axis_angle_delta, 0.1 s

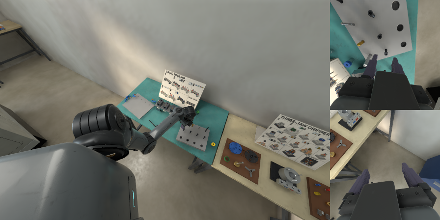R 531 -294 1105, 61 -11 -79, -4 -99 11, 94. L 438 423 969, 0 0 -100, -93 -38 0, 43. Base. Head 76 56. Camera 177 69 1800, 14 55 -83, 97 -24 0

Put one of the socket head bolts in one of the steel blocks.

right position: 0.0 0.0 0.0
left position: -0.1 0.0 -0.4
